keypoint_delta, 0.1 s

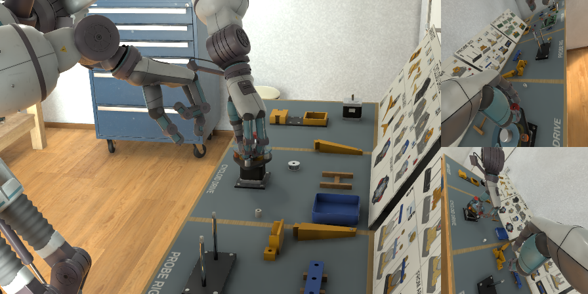R -80 438 1176, 29 95 -14, 85 -20 48, 10, tips 21 36 153, 24 79 155, 9 55 93. L 38 580 1427, -1 100 0, -47 -1 88, 16, tips 20 -40 153, 34 -75 154, 8 -77 154. Base. Camera 691, -1 37 93, 100 4 0

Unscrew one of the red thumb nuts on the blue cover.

R501499503496501497504499501t500500500i500500500m500500500 L500500501505500485497500515t503486496i499507498m500507498 B500500500
